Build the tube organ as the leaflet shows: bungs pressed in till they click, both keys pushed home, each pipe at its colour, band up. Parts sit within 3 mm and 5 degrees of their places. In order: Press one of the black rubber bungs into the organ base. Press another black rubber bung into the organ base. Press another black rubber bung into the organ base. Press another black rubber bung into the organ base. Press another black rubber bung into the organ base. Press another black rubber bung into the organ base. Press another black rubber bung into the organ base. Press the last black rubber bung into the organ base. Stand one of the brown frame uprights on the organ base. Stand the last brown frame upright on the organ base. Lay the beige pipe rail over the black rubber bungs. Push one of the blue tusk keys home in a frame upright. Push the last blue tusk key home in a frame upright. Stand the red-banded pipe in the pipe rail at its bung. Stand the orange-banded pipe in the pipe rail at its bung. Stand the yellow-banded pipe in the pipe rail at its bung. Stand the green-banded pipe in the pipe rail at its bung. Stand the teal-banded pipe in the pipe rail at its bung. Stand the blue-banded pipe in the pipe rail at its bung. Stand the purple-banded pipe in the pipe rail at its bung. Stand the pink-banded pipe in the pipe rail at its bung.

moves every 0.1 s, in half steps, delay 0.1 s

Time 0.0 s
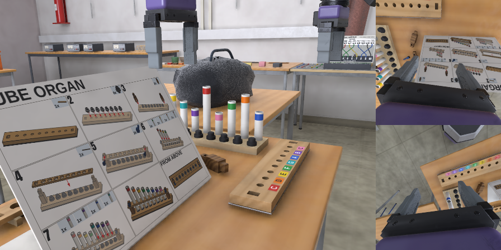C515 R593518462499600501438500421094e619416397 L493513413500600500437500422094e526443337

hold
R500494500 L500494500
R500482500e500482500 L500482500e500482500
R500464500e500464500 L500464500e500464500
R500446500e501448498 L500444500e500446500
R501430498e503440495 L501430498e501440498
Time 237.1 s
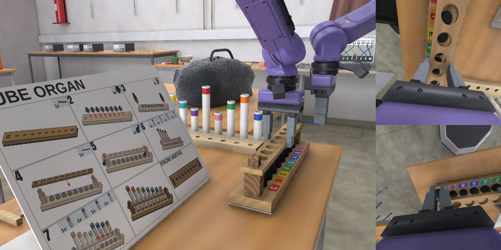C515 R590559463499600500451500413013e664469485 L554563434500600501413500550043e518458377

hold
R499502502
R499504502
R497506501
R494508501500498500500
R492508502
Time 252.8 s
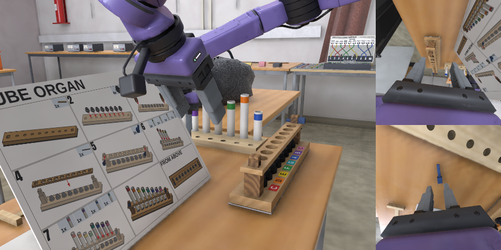C515 R496571469500600499600500500028e572481465 L506530377537582544423501564061e504460274

R502518501
hold
hold
hold
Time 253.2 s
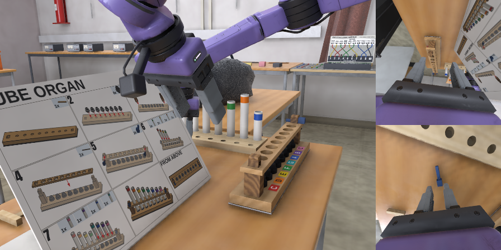C515 R496574469499600499600501495028e572484464 L506530377537582544423501564061e504460274

R502502501
R503506499
R506512499
R507516500498502499500
R507522500
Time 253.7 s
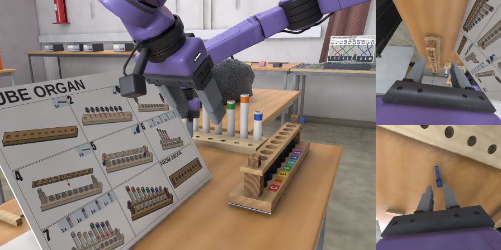C515 R496575469499600500600501496028e572484464 L506530377537582544423501564061e504460274

R507526500
R504526501
R503522499
R502518501
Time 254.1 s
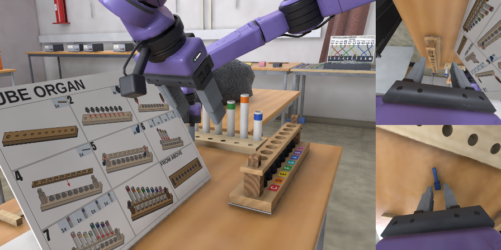C515 R497579469500600499600500495028e572487463 L506530377537582544423501564061e504460274

R503514499
R502510501
hold
R500502500
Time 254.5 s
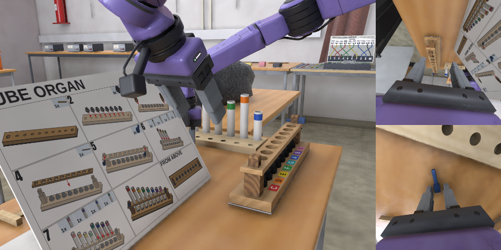C515 R497581469500600499600500495028e572488461 L506530377537582544423501564061e504460274

R500500500501500498472
hold
hold
hold
